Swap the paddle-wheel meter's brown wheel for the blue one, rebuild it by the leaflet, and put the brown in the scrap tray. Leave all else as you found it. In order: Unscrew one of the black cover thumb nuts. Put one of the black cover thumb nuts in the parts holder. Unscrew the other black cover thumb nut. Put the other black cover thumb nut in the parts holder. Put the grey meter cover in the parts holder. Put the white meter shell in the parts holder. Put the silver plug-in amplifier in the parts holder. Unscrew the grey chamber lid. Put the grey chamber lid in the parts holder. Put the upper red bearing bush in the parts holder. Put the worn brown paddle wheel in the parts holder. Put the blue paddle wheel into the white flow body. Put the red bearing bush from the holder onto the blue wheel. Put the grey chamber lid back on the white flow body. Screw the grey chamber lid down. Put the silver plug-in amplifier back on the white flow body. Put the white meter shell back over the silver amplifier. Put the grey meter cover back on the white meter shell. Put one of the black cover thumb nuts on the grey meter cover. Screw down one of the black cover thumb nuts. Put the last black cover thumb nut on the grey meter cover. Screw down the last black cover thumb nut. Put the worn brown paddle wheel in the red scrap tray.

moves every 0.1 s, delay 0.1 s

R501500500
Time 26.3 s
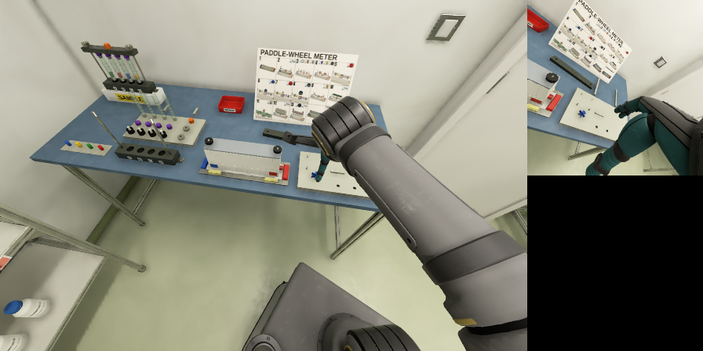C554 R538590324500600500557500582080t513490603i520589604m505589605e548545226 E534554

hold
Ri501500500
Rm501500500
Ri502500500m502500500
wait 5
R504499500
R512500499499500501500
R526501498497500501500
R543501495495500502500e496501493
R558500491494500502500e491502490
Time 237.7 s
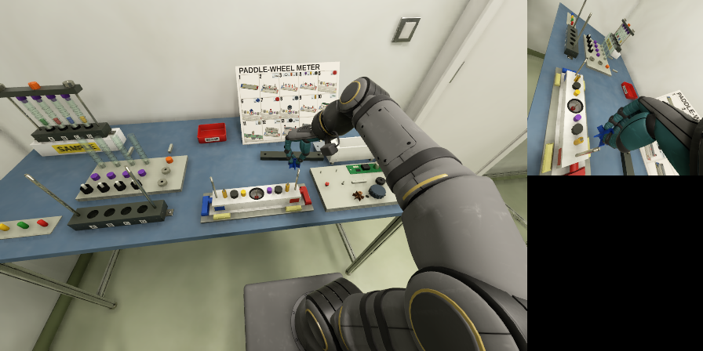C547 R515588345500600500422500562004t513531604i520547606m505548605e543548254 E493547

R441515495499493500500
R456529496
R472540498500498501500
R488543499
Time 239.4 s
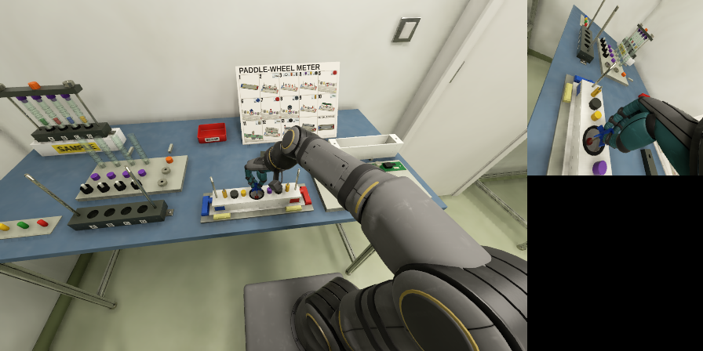C547 R495610342498600503418497557004t513531604i520547606m505548605e542548256 E493547

R500507500
R500507500
R501507500
R501507500
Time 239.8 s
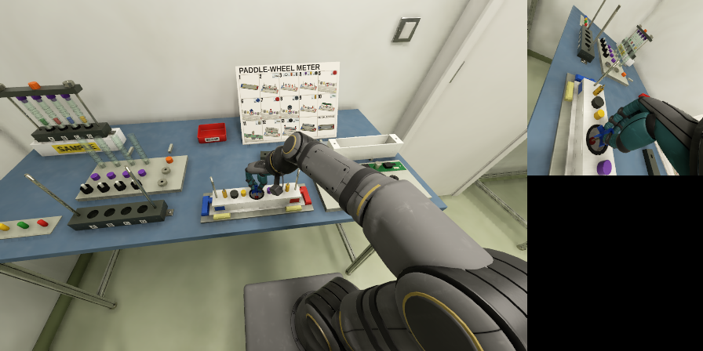C547 R495612342497600503418496557004t512531604i520547606m505548605e542548256 E493547

R501507501
R501507501
R500507501
R500507500
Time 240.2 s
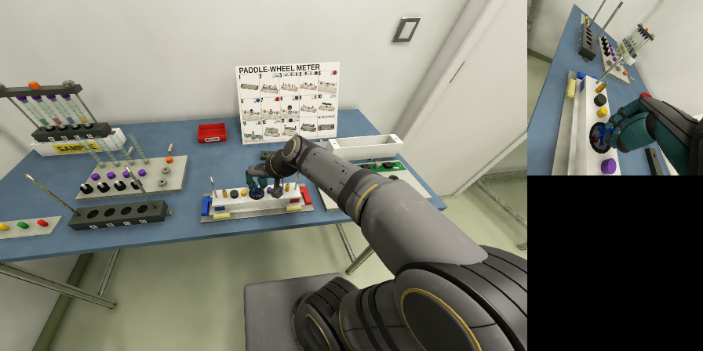C547 R495615342497600503418496557004t512531604i520547606m505548605e542548257 E493547

R500507500t500509498i498493498
R501507501
R501507501
R501507501
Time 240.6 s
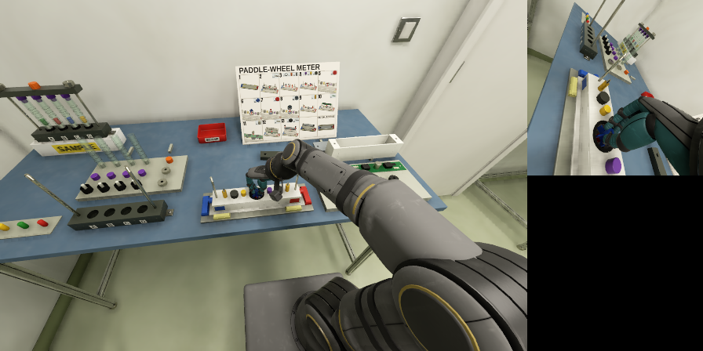C547 R495617342497600503418496557004t512530605i520547606m505548605e542548257 E493547

R500506500
hold
hold
hold
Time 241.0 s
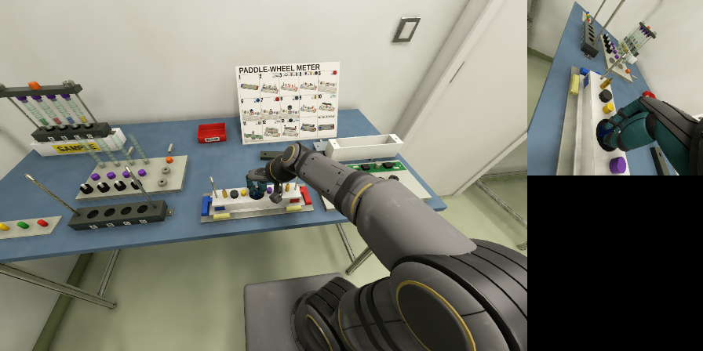C547 R495619342497600503418496557004t512530605i520546606m505548605e542548258 E493547

Rt501508498i499495498m500496499
Rt500503499i500498499m500499499
Rt500499500i500501500m500501500
Rt500499500
Rt500498500i499502500m500502500
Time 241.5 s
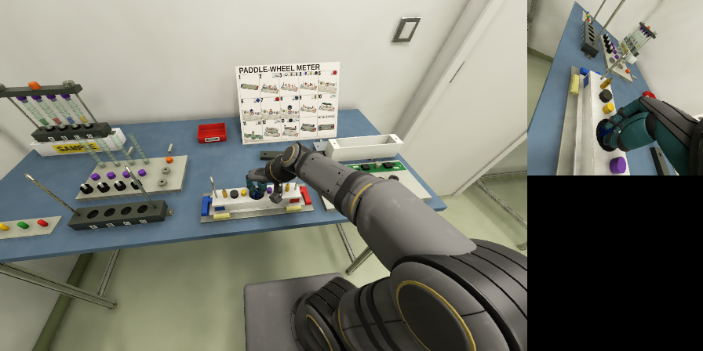C547 R495619342497600503418496557006t512529605i520547606m505549606e542548258 E493547

Rt500498500i499502500m500502500
Rt500497500i500503500m500503500
R501500501i500503500m500503500
Rt500497500i500502500m500501500
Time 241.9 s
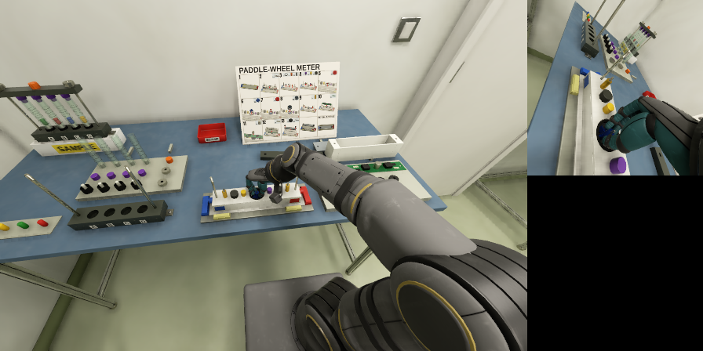C547 R495619342497600503418496557010t512528605i520550606m505551606e542548258 E493547

Rt500496500
hold
R501496501t500495500
R501491501m500501500
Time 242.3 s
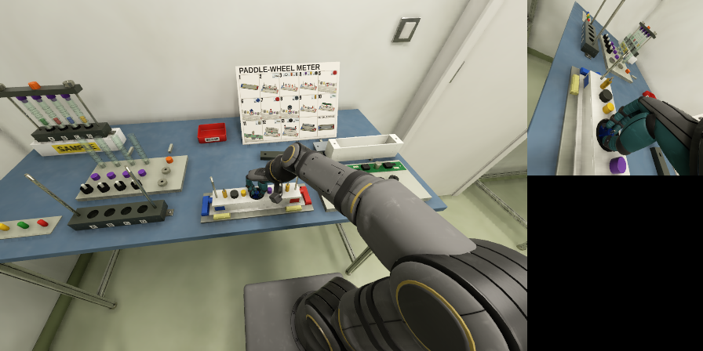C547 R495618342497600503418496557012t512526604i520551606m505552606e542548258 E493547

R501482501t500495501
R500474500
R500463500t501502500m500499500
R501453501t501501500i500503500m500502500
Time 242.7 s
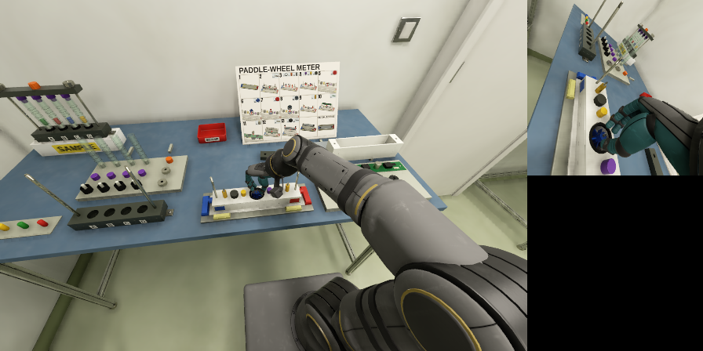C547 R495609342497600503418496557016t512523605i520551606m505552605e543548256 E493547

R507446503t501500500i500504500m500504500
R515445505500501500500m500504500
R531456510499503500500t500499500m500502500
R546472514499505499500
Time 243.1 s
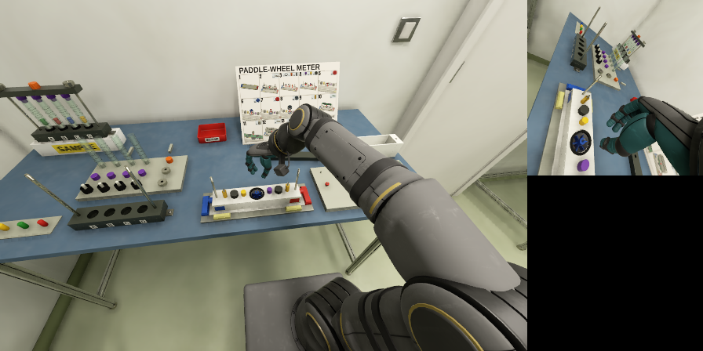C547 R499593343497600503418496558020t513523605i520555606m505556605e543548254 E493547

R557488518498506499500
R562496519498506499500
R563500519498506499500
R563502519499506498500
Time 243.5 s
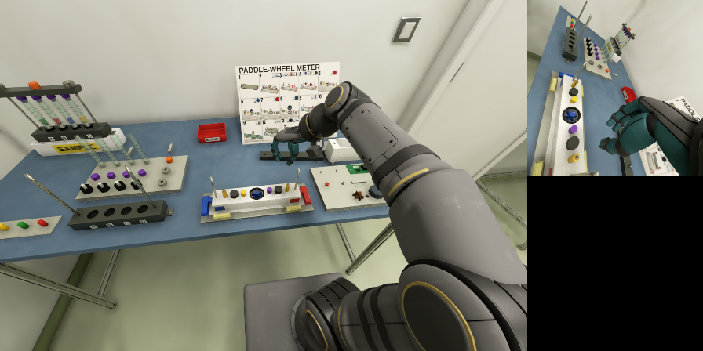C547 R519590349498600501422498563020t513523605i520555606m505556605e542548257 E493547

R562507518499507498500
R561513517499507498500
R556525513499510499500
R551535510499511499500
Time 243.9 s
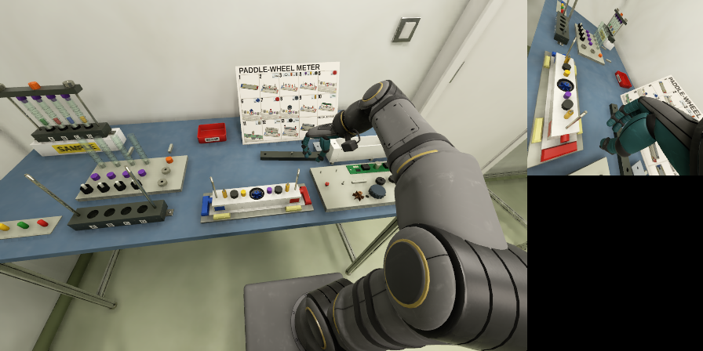C547 R540594355500600500428500569020t513523605i520555606m505556605e541547263 E493547

R540544506500512500500
R531546504500510500500
R519544502500507500500
R511539501
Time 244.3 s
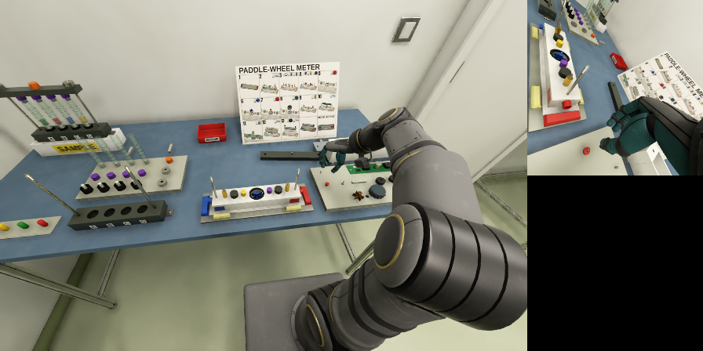C547 R552609356499600500437500578020t513523605i520555606m505556605e540547268 E493547

R505530500
R502522500
R500512500
R500507501
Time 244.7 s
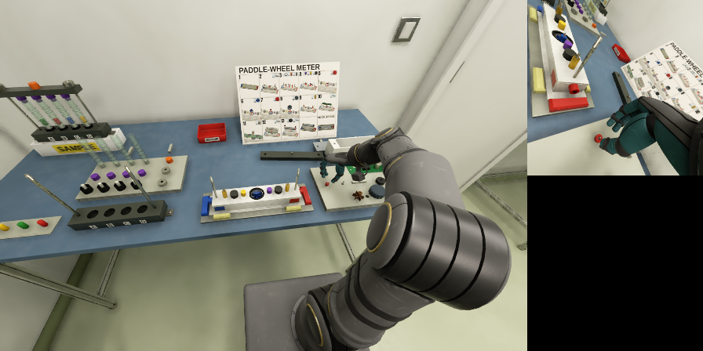C547 R553618356500600500438500578020t513523605i520555606m505556606e539547270 E493547

hold
R500501501
hold
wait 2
R501505500
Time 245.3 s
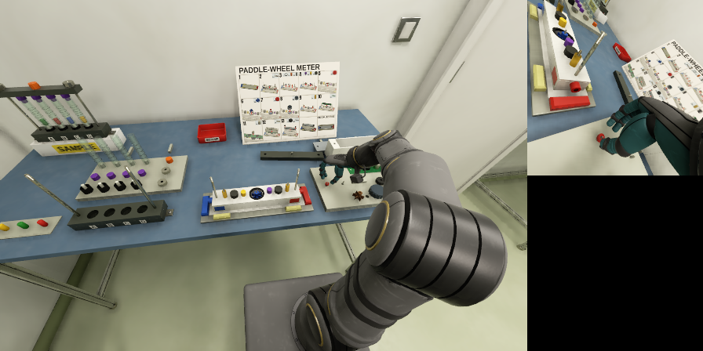C547 R553618356500600500438500578020t513523605i520555606m505556605e539547271 E493547

R501510499t500503500i500497500m500497500
R501513499t500506499i500496499m500498499
R500513500t500503500i500498500m500498500
R500509501m500499500
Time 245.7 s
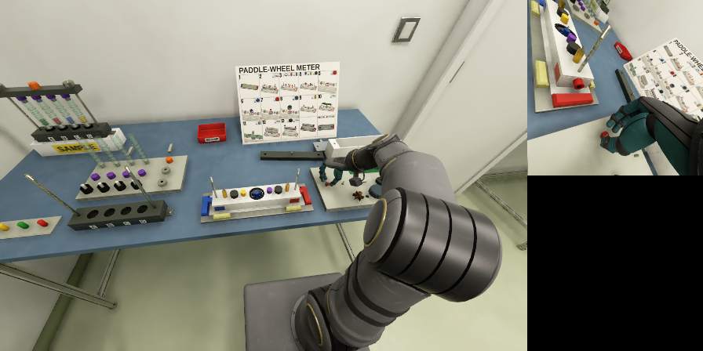C547 R553622356500600500438500578013t513527605i520552605m505554605e539548272 E493547

R500507501t500499500
hold
hold
Ri500500499
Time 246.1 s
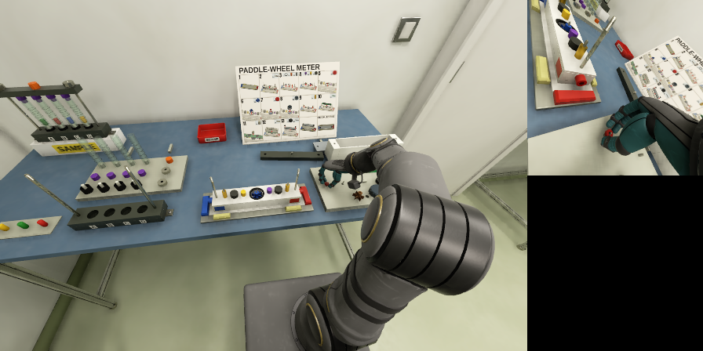C547 R553624356500600500438500578014t512526605i520553606m505553605e539548273 E493547

Rt500503500i500495499m500497500
Rt500505500i500493500m500495500
Rt500505500i500495500m500495500
Rt500505500i500495500m500495500
Rt500502500m500499500
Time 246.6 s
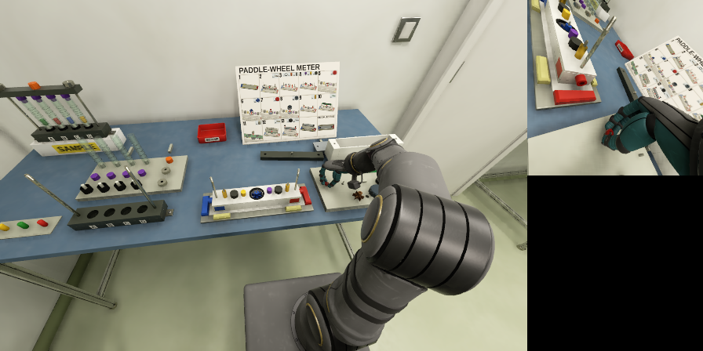C547 R553624356500600500438500578006t513529605i520547606m505548606e539548273 E493547

Rt501506498i500496499m500498499
Rt501508497i499496498m500497498
Rt501510497i499495498m500495498
hold
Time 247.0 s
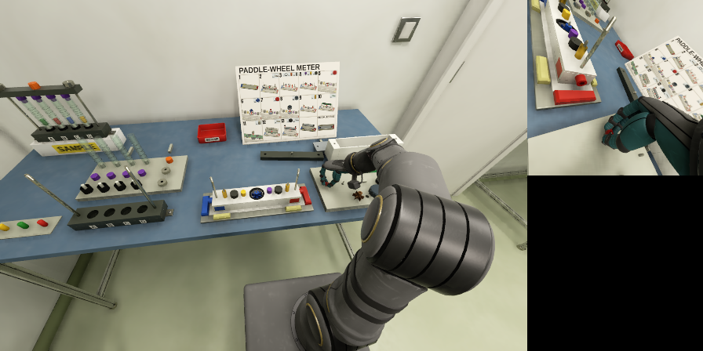C547 R553624356500600500438500578005t513530605i520546605m506548605e539548273 E493547

Rt501508498
hold
R501496500
R501492500
R501486500
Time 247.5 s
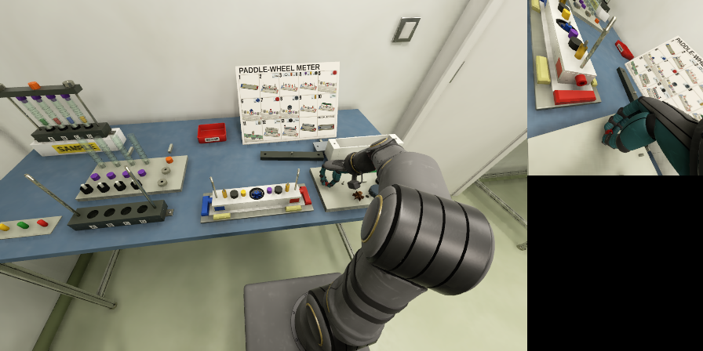C547 R553623356500600500438500578005t513529605i520546606m506548606e539548272 E493547

R500481501
R499473501
R496465499
R489457496500497500500
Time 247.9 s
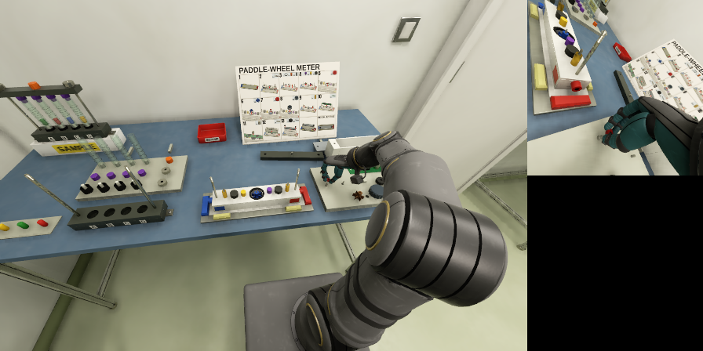C547 R553616356500600500438500578005t513529605i520546606m506548606e540547269 E493547

R481451493500493500500
R470448491500490500500
R461450489500488500500
R450460487500489500500
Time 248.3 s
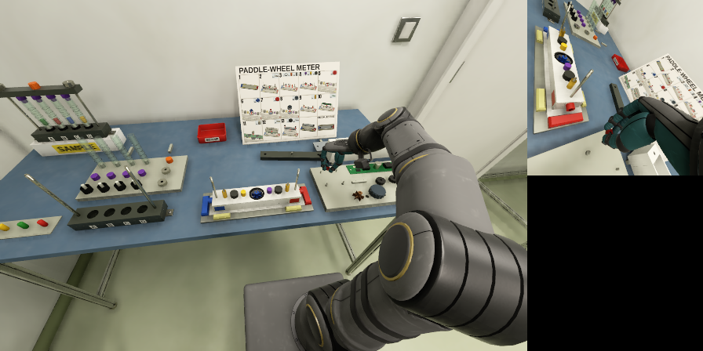C547 R544597353500600500431500572005t513529605i520546606m506548605e541547262 E493547

R443471486500490500500
R436484486500492500500
R434492487500493501500
R432497488499493501500
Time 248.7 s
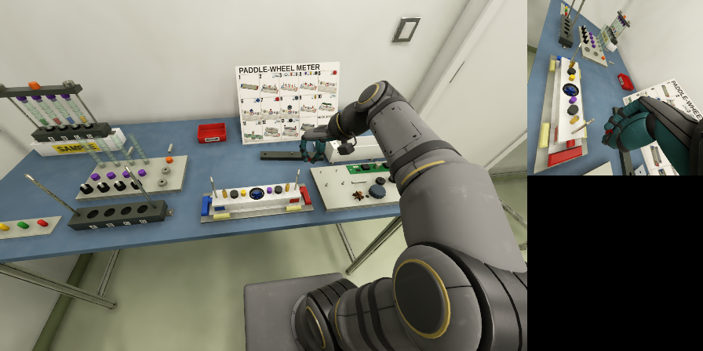C547 R523590348501600500423500564005t513530605i520546606m506548605e542548256 E493547

R433501488499493501500
R435509488500493500500
R441520489500494501500
R458535493500496501500
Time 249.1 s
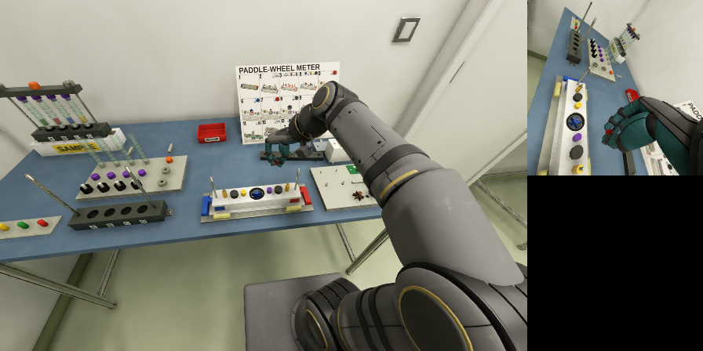C547 R503591345501600500419501559005t513530605i520546606m506548605e541548255 E493547

R476546496
R491548499
R498542500
R501531501
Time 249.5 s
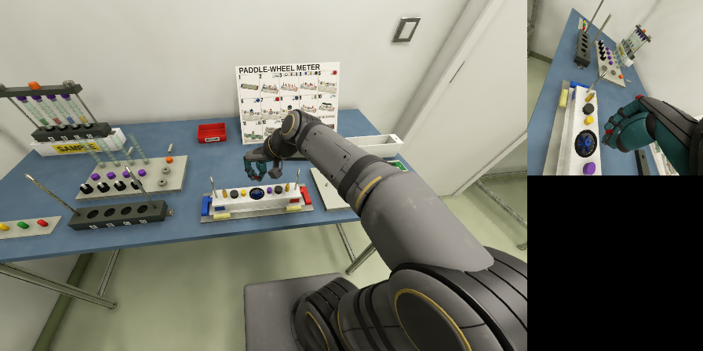C547 R494606343500600500418500557005t513530605i520546606m506547605e541548257 E493547

R501522500
R501513500
R500507500
hold
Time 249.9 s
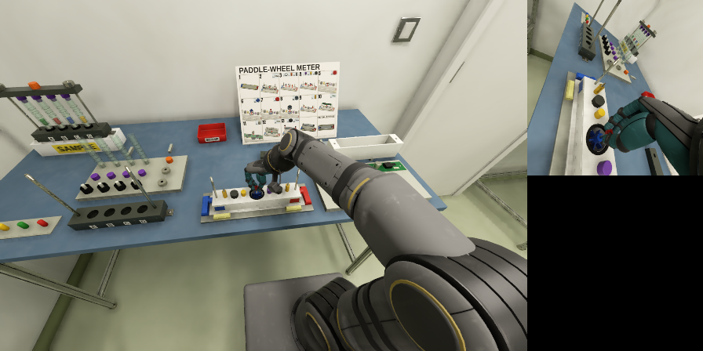C547 R494613343500600500418500557005t513530605i520546606m506547605e540547258 E493547

hold
hold
R501501500
R501503500
R501504500
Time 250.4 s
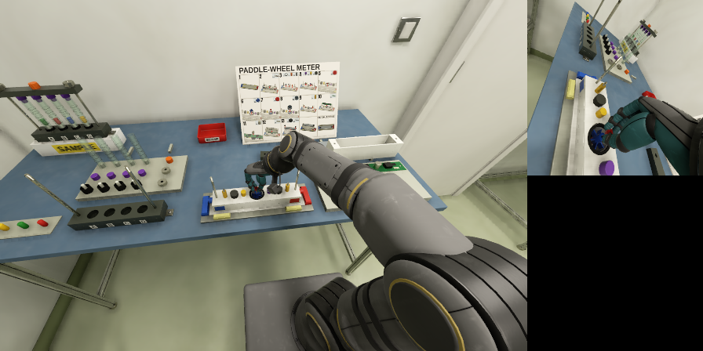C547 R494614343500600500418500557005t513530605i520546606m506547605e540547258 E493547

R501505500
R501504500
R501504500
R501503501
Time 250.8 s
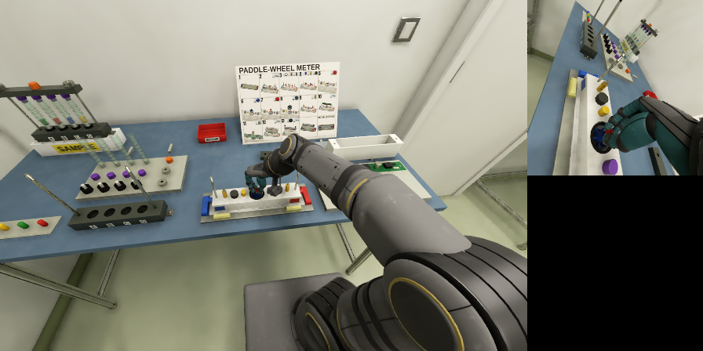C547 R494616342500600500418500557005t513530605i520546606m506547605e540547258 E493547

R500503501
R500502501t502509497i499496499
hold
hold
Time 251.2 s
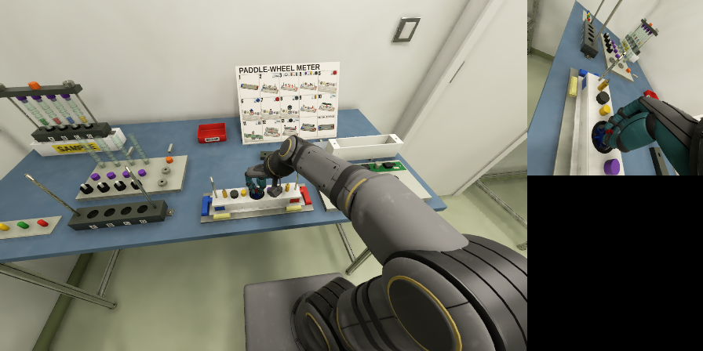C547 R494616343500600500418500557004t513530605i521547606m506547605e540547259 E493547

hold
Rt500504499i499497499m500498499
Rt499500500i500499500m500500501
Rt500499500i500501500m500501500
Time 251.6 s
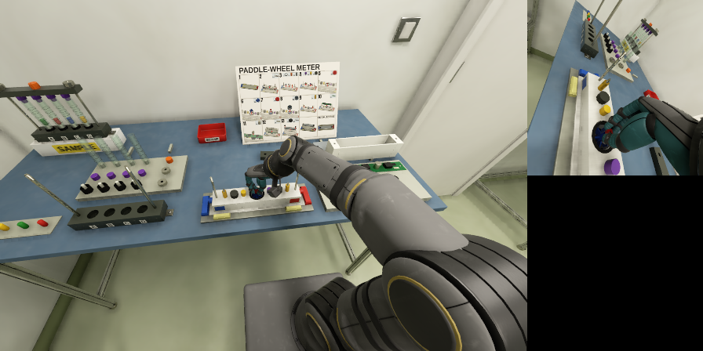C547 R494616343500600500418500557005t514529605i521547606m506548606e540547259 E493547

Rt500499500i500502500m500502500
Rt500498500i500503500m500502499
Rt500497500i500503500m500503500
Rt500496500i500504500m500504500
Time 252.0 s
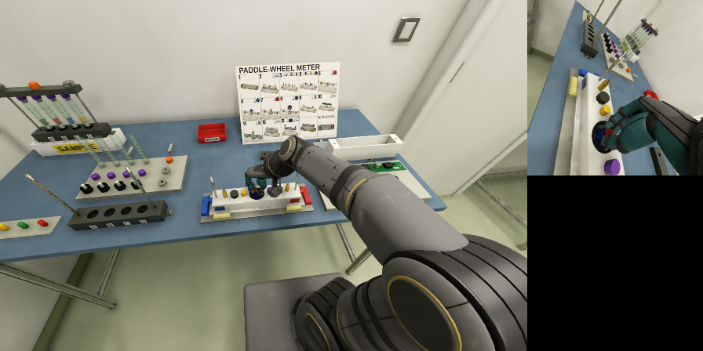C547 R494616343500600500418500557011t513526605i521550606m506551606e540547259 E493547

Rt500498500i500504500
hold
Rt500501499i499501499
R501498501
R501494500m500499500
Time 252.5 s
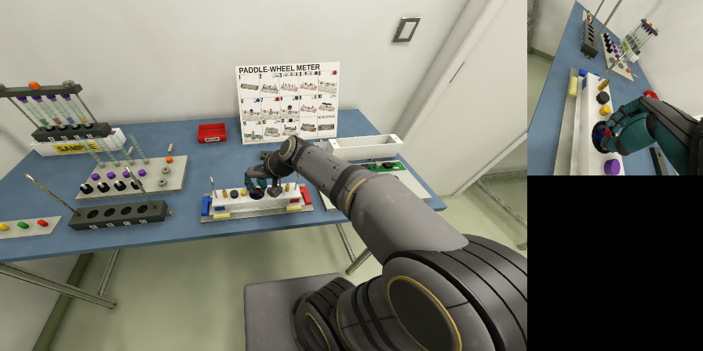C547 R494616343500600500418500557015t513525605i520553606m506553606e540547259 E493547

R501487500
R500479500
R500468501
R500457501
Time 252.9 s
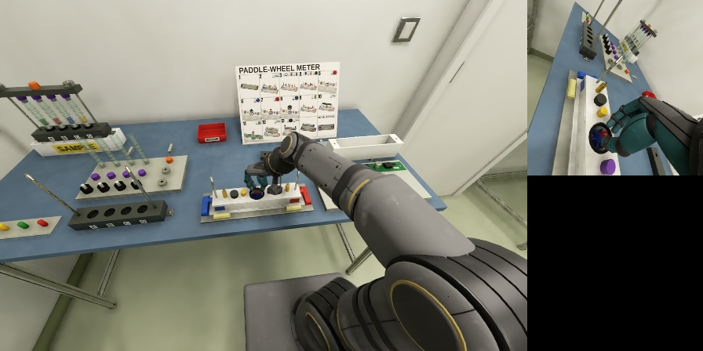C547 R494612342500600500418500557014t513526604i520553605m506552606e541548257 E493547

R506449504t499494500i500506500m500507499
R516447508500501500500t499488500i500512500m500512499
R530455516500502500500t500483500i500517500m500517499
R544471523500504500500t500484500i500516500m500516500
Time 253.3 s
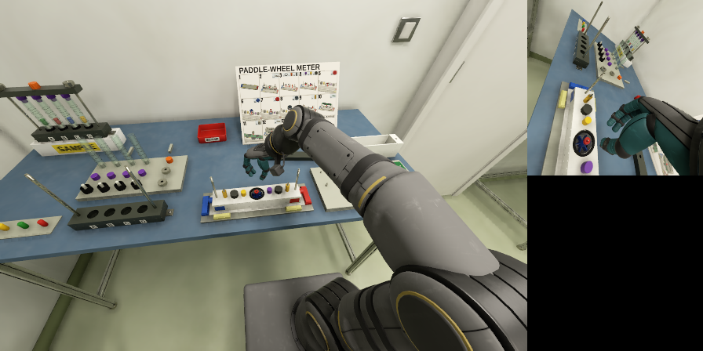C547 R497595344500600500418500557029t512519604i520560605m506560605e541548256 E493547

R555487528500505500500
R560496530500505500500
R561500531500505500500
R561501531500505499500
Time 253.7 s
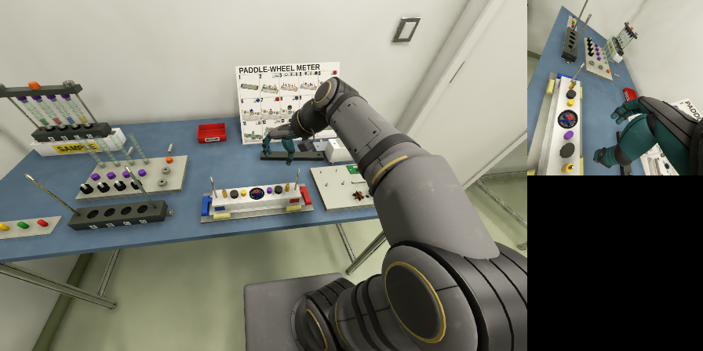C547 R515590353500600500421500561054t513506604i520573605m506573605e539547262 E493547

R561502530500506499500
R562502527500506499500
R563505520500506500500
R565509511500506500500
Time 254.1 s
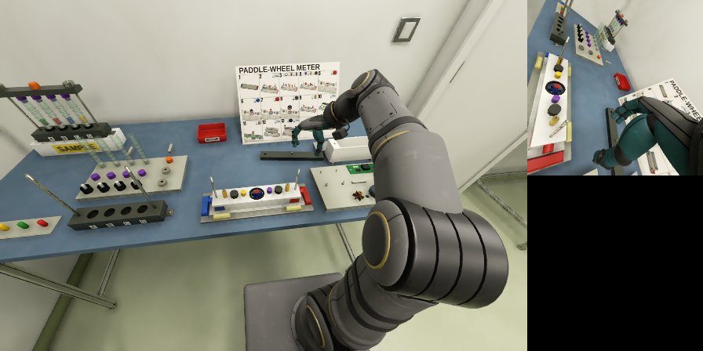C547 R539590363500600500426500567055t512505604i520573605m506573605e537548274 E493547

R565513499500506500500
R564516489500506499500
R562518481500505499500
R560519477500505500500
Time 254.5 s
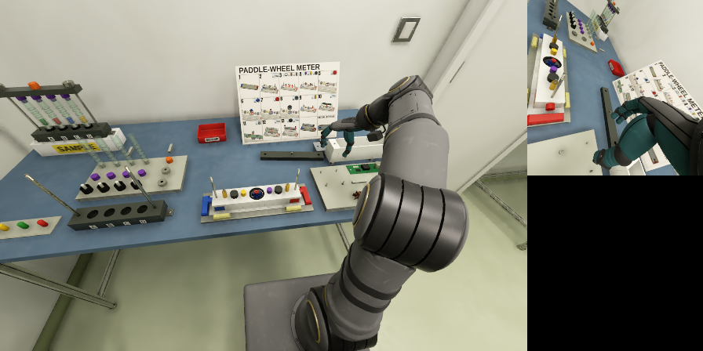C547 R558595362500600500430500571055t512505604i520573605m506573605e539549279 E493547

R559520475500506500500
R559520475500506500500
R556522476500506499500
R551525478500505499500e510507519
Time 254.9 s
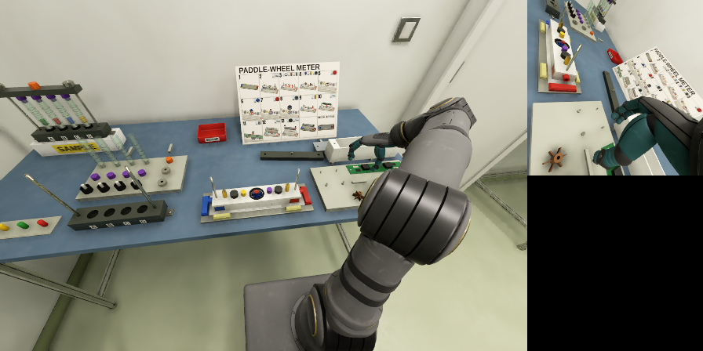C547 R581602352499600500435500576055t512505604i520573605m506573605e543550282 E493547

R539529483
R524532490
R512530495
R504524499
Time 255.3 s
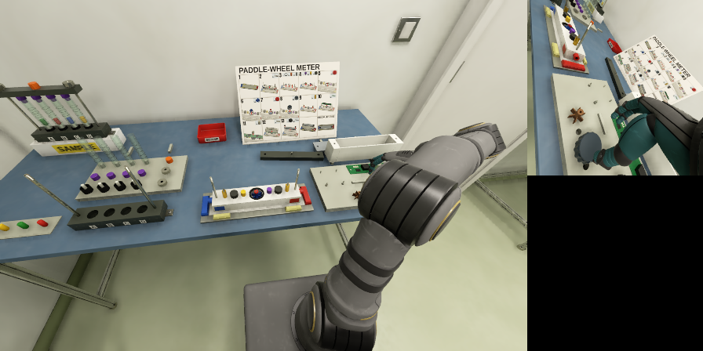C547 R591611348500600500437500578055t512505604i520573605m506573605e545552288 E493547

R501516500500501500500
R500509501
hold
R500502500
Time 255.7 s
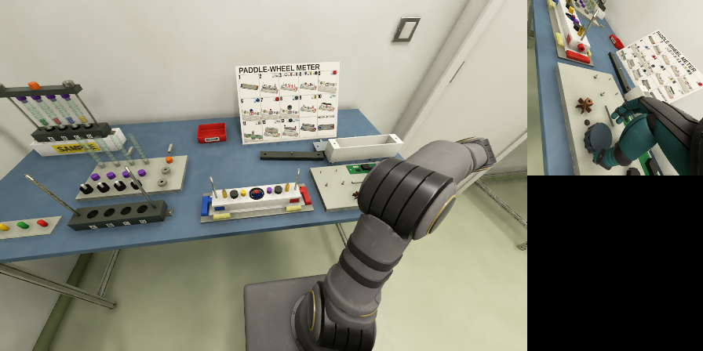C547 R591617347500600500438500578055t512505604i520573605m506573605e546553289 E493547

hold
R500500500
hold
hold
R500506500
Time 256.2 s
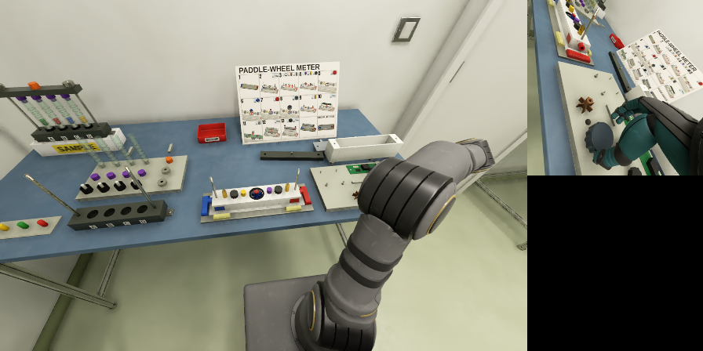C547 R591617347500600500438500579055t512505604i520573605m506573605e546553289 E493547

R499511500
R499514500
R499512500
R500508500
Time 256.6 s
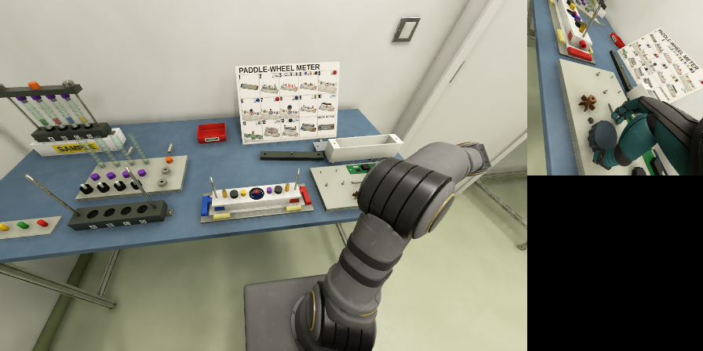C547 R591621347500600500438500579055t512505604i520573605m506573605e546553289 E493547

R500505500
hold
hold
R500500501
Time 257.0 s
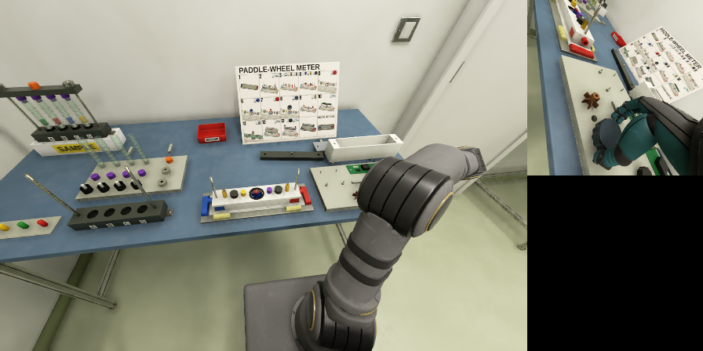C547 R591622347500600500438500579055t512505604i520573605m506573605e546553290 E493547

Rt500507500i500495500m500495500
hold
Ri500495500
Rt500505500i500495500m500495500
Rt500504500i500495500m500495500
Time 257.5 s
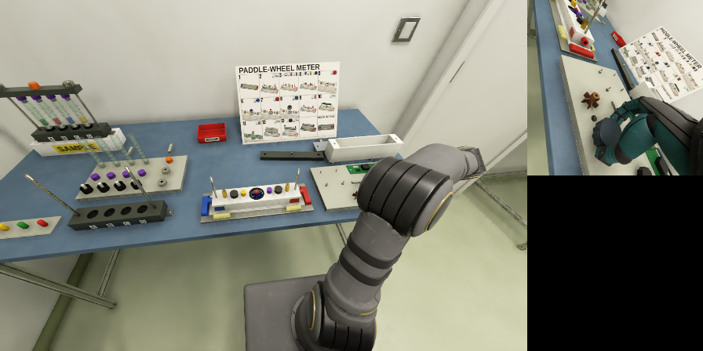C547 R591622347500600500438500579043t512511604i520567605m506567605e546553290 E493547

Rt500499500i500499500m500498500
Rt501507500i500498500m499498500
Rt501515498i499495499m499495499
Rt502521496i499491499m499493498
Rm500492498
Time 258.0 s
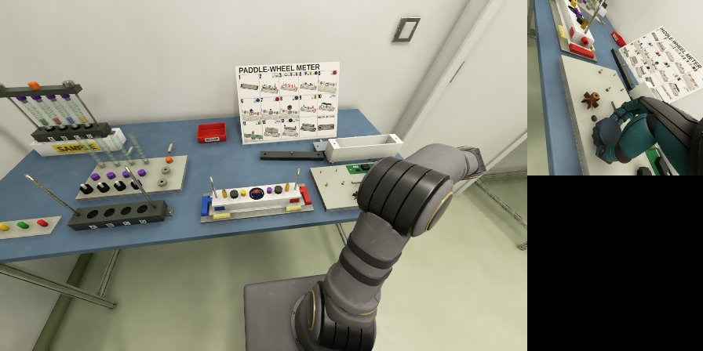C547 R591622347500600500438500579041t513513604i520567605m505567605e546553290 E493547

Rt501519496i499489499m500490498
hold
R500496500
R500490500
R499480501
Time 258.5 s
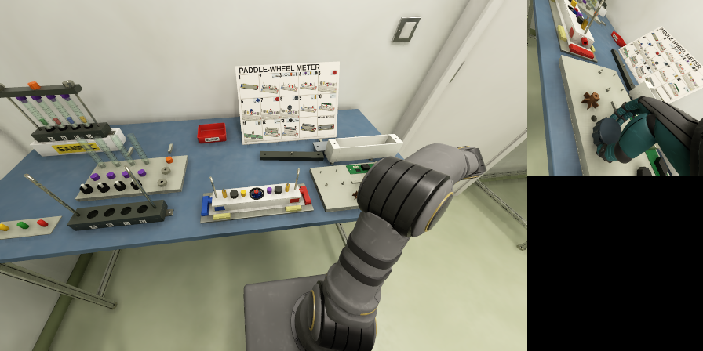C547 R591621347500600500438500579040t513514604i520567605m505567605e546553289 E493547

R498469502
R490462508500499500500
R478458517500496500500
R464461527500494500500
